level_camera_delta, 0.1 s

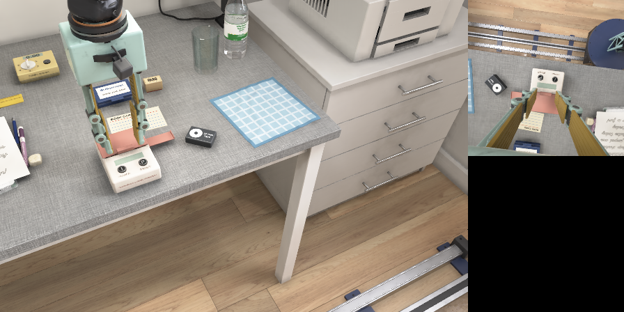R -204 603 637, 0 100 0, -89 0 -46, 51. Camera 1439, 2 72 70, 100 -3 0

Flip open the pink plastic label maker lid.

R499514499500499500500
